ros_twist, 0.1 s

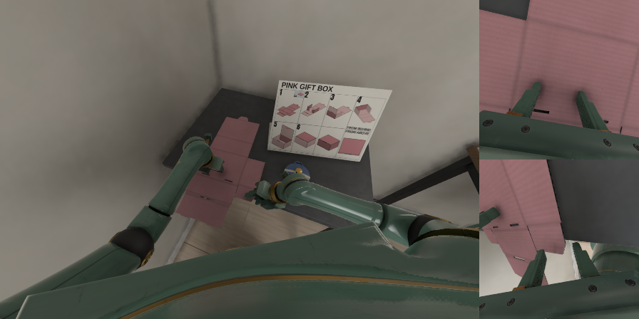R 317 -105 867, 27 50 -82, -40 -72 -57, 45. L 486 27 867, 28 -15 -95, -50 -87 0, 60. Base. Camera 106 -13 1461, 56 -11 -82, -19 -98 0

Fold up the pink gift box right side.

right_twist: {linear: {x: 0.021, y: 0.037, z: -0.028}, angular: {x: 0.00, y: 0.00, z: 0.00}}
right_gripper: {position: 0.045}
left_twist: {linear: {x: 0.000, y: 0.000, z: 0.000}, angular: {x: 0.00, y: 0.00, z: 0.00}}
left_gripper: {position: 0.060}
cmd_vel: {linear: {x: 0.000, y: 0.000}, angular: {z: 0.00}}
